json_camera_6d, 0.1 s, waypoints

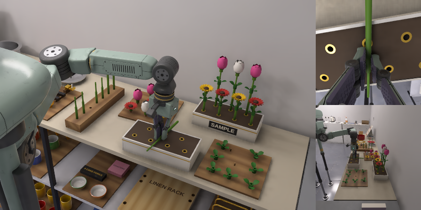R 13 98 1167, -4 83 55, 83 33 -44, 8. Base. Camera 799, 4 -83 -55
{"arm": {"position": [0.013, 0.098, 1.167], "rotation": [0.554, -0.439, 0.708, 0.832, 0.335, -0.443], "gripper": 0.008}, "base": [0.000, 0.000, 0.000]}

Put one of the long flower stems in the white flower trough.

{"arm": {"position": [0.014, 0.085, 1.158], "rotation": [0.545, -0.443, 0.712, 0.837, 0.331, -0.435], "gripper": 0.000}, "base": [0.000, 0.000, 0.000]}
